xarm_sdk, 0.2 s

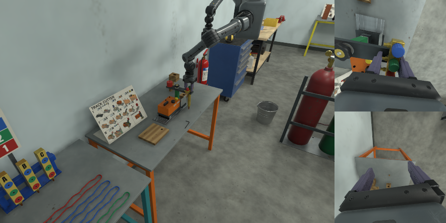R 361 -300 424, 0 0 -100, -100 0 0, 94. L 380 378 213, -1 0 -100, -97 26 1, 44. Base. Camera 49 1927 1079, 26 -78 -57, -95 -31 -1
right.set_servo_cartesian([360.7, -300.0, 424.0, -179.9, 0.0, -90.1])
right.set_gripper_position(850)
left.set_servo_cartesian([380.0, 378.3, 213.0, 179.4, -0.2, -104.8])
left.set_gripper_position(397)
base.move(0.0, 0.0, 0.0)

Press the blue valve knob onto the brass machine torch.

right.set_servo_cartesian([361.5, -299.8, 424.2, -179.9, 0.0, -90.1])
left.set_servo_cartesian([381.2, 378.7, 213.1, 180.1, 0.0, -104.8])
left.set_gripper_position(307)
base.move(0.1, 0.0, 0.0)
